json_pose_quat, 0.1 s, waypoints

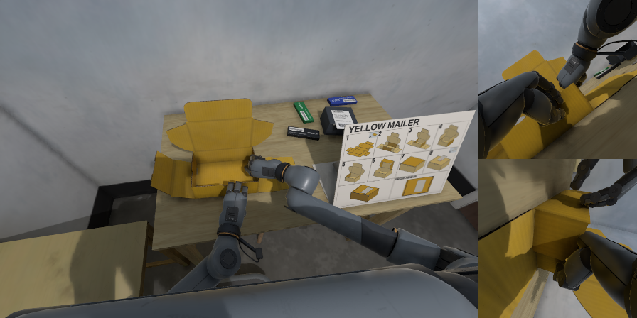R 542 -114 52, 87 5 -48, -5 100 2, 0, tips 16 42 107, 25 57 108, 6 45 63, -14 43 57. L 407 -45 63, 72 -18 -67, -65 16 -75, 11, tips 17 -33 123, 25 -61 125, 6 -62 125, -14 -63 121. Base. Head -6 54. Camera 121 -7 663, 58 -6 -81, -10 -99 0
{"right": {"position": [0.542, -0.114, 0.052], "rotation": [0.508, -0.016, 0.861, 0.022], "gripper": 0.000, "thumb": [0.016, 0.042, 0.107], "index": [0.025, 0.057, 0.108], "middle": [0.006, 0.045, 0.063], "ring": [-0.014, 0.043, 0.057]}, "left": {"position": [0.407, -0.045, 0.063], "rotation": [0.252, -0.565, 0.717, -0.321], "gripper": 0.011, "thumb": [0.017, -0.033, 0.123], "index": [0.025, -0.061, 0.125], "middle": [0.006, -0.062, 0.125], "ring": [-0.014, -0.063, 0.121]}, "base": [0.000, 0.000, 0.000], "head": [-0.100, 0.949]}

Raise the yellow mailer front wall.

{"right": {"position": [0.538, -0.113, 0.046], "rotation": [0.519, -0.022, 0.854, 0.017], "thumb": [0.021, 0.060, 0.094], "index": [0.024, 0.040, 0.095], "middle": [0.006, 0.044, 0.064], "ring": [-0.013, 0.043, 0.057]}, "left": {"position": [0.379, -0.022, 0.073], "rotation": [0.251, -0.564, 0.718, -0.321], "gripper": 0.036, "thumb": [0.017, -0.019, 0.123], "index": [0.026, -0.074, 0.125], "middle": [0.006, -0.077, 0.124], "ring": [-0.015, -0.076, 0.121]}, "base": [0.000, 0.000, 0.001], "head": [-0.090, 0.949]}
